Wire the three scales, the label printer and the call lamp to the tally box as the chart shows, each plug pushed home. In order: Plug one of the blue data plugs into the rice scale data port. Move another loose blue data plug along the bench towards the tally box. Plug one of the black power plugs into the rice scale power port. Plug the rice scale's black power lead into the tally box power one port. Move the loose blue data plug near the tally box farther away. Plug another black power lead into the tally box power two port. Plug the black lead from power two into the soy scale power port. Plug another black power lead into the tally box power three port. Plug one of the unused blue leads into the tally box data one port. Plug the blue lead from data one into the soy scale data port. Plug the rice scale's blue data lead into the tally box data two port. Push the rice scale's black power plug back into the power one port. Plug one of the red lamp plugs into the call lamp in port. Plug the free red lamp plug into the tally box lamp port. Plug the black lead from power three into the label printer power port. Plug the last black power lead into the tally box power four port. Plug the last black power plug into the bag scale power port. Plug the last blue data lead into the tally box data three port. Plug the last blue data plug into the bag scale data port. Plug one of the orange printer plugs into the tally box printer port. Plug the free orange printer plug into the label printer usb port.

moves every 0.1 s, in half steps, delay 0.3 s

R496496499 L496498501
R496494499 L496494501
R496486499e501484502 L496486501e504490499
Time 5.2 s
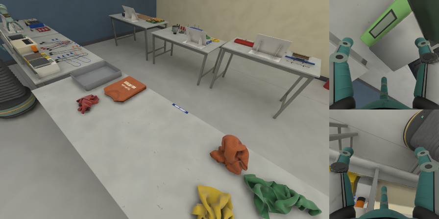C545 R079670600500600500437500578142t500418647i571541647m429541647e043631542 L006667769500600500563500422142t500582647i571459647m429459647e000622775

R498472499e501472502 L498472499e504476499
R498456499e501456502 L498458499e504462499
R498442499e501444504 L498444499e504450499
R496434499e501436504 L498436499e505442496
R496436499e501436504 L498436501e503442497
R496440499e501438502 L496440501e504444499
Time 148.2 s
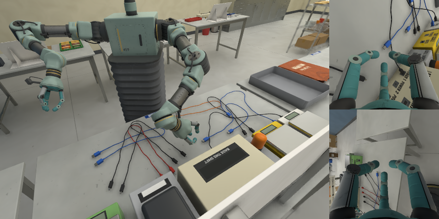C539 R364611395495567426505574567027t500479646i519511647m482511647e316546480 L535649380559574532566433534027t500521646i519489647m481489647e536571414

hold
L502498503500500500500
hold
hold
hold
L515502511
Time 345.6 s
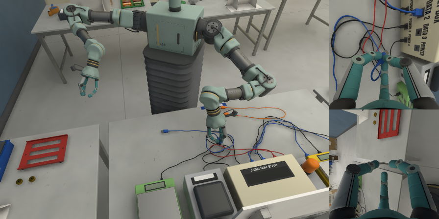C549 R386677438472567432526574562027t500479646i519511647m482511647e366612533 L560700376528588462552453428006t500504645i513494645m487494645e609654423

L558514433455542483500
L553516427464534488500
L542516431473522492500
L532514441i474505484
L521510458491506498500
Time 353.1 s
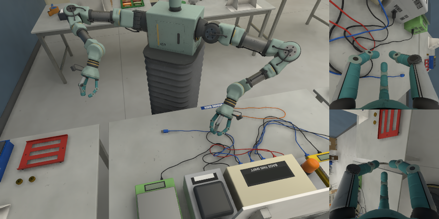C549 R386677438472567432526574562027t500479646i519511647m482511647e366612533 L557709396454565440460424449026t500522647i518489646m482489647e639632451

L490514530501518498500
L496504515
hold
hold
hold
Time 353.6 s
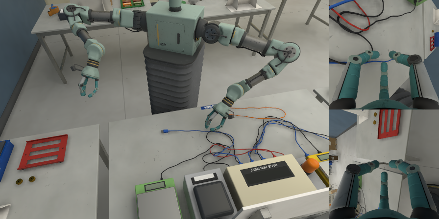C549 R386677438472567432526574562027t500479646i519511647m482511647e366612533 L552716408442568455446427459026t500522647i518489646m482489647e639633452

B500500496
B499500484
B498500467
B498499451
B497499439
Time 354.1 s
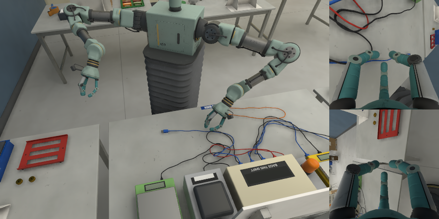C549 R385677439471567432527574562027t500479646i519511647m482511647e367612533 L551716408441568456445427460026t500522647i518489646m482489647e639632451

B497499431
B497500429
B497500433
B497499442
B498499455
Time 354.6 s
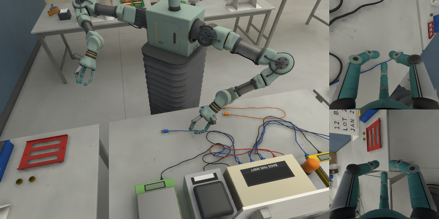C549 R371677467458567439538574555027t500479646i519511647m482511647e371612560 L527716404434568469438427472026t500522647i518489646m482489647e624632431

B499500472
hold
hold
hold
hold
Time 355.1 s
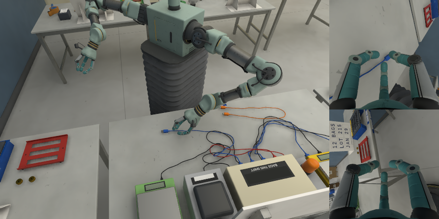C549 R365677492449567446547574548027t500479646i519511647m482511647e381612587 L508716404430568480434427482026t500522647i518489646m482489647e606633413

hold
hold
L498498519
L497500538500498497500
L492502557501496496500
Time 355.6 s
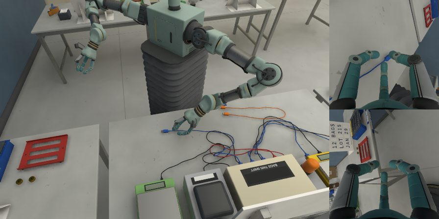C549 R365677491449567447547574548027t500479646i519511647m482511647e381612587 L508716404430568480434427482026t500522647i518489646m482489647e606632412

L489506564502496494500
L488510559
L488512549501498496500
L493510532
hold
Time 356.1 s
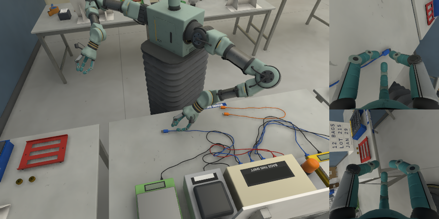C549 R365677491449567447547574548027t500479646i519511647m482511647e381612587 L507717412432570479433428480026t500522647i518489646m482489647e605635412

hold
hold
L502498501
hold
hold
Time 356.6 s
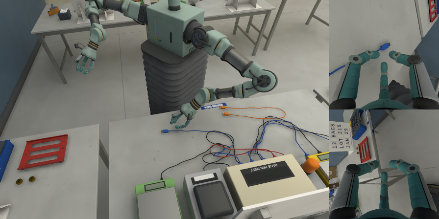C549 R365677491449567447547574548027t500479646i519511647m482511647e381612587 L506719416433571479432430480026t500522647i518489646m482489647e604641413

hold
L500498500
L500500500
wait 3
L490504497500504500500
L476514492502508501500
L461526485502512501500
L452534484502514501500
L452538484500514500500
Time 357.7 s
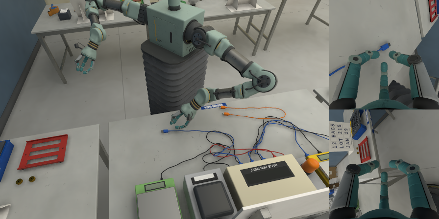C549 R365677492449567447547574548027t500479646i519511647m482511647e381612587 L505719416433571479432430480026t500522647i518489646m482489647e604641412

L455538486500512500500
L469536491
L478530496
L490520500
hold
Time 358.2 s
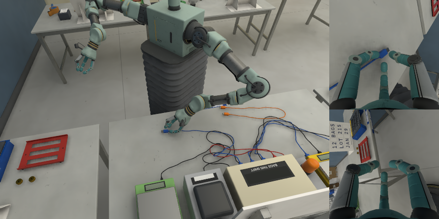C549 R365677491449567447547574548027t500479646i519511647m482511647e381612587 L497726413431571486431429485026t500522647i518489646m482489647e598650411

Lm498498500
Lm498496501
Li501496502
Lt500495500i498498502m502499502
Li497499501m503500501
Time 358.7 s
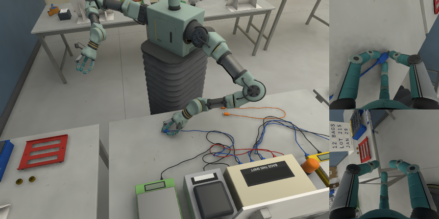C549 R365677492449567446547574548027t500479646i519511647m482511647e381612587 L494729413431571487431429487024t500522647i518492645m483492646e596653410

Lt500494500i496500501m504500501
Lt500495500i498499501
Lt500495500i500497501m500497501
Lt500495500m500497500
Lt500495500
Lt500495500
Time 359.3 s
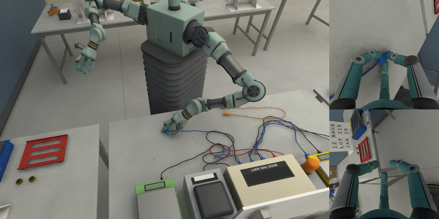C549 R365677492449567447547574548027t500479646i519511647m482511647e381612587 L494729413431571487430429487016t500515647i515494646m485494646e595654410

L502500501t500497499i496500499m504500499
L503490502t500492495i488505494m513505494
L503480502t500486491i480509489m520509489
L508462503t500485490i478511486m522511486
L510448503t500489493i478510486m522510486
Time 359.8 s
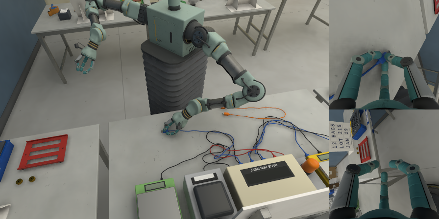C549 R365677492449567447547574548027t500479646i519511647m482511647e381612587 L494729413431571486431429487012t500510647i515494646m485494646e595654410

L513444502t500491495
L513448502i478509486m523509486
L509462502t500492496
hold
hold
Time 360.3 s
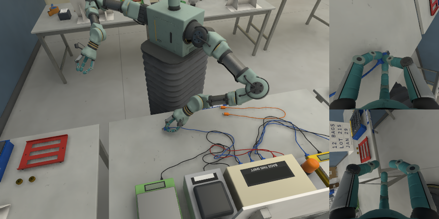C549 R365677492449567447547574548027t500479646i519511647m482511647e381612587 L495722413431571486430430486006t500504643i514495645m486495646e597649410

hold
Li477508486m523508486
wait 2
L498490489500496500500
L493482472499488502500t500493496i476508485m524508485
L483480450499470502500
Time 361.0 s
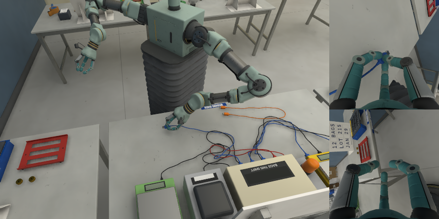C549 R365677491449567447547574548027t500479646i519511647m482511647e381612587 L496718413431571486430430486006t500504644i513495645m486495646e599645409

L473486432498454503500
L465492421498440503500
L462498414496432505500t500494496i476507485m525507485
L462500411496428505500
L462502411496426505500
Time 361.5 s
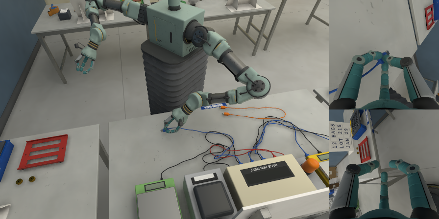C549 R365677492449567447547574548027t500479646i519511647m482511647e381612587 L493716404433570475434429476006t500504644i513495645m486495646e597647409

L461502413495426504500t500495497i476506486m524506486
L459502411495426504500
L454500412493426502500t500495498
L451496413493426502500m525506485
L448496413493426502500t500496498
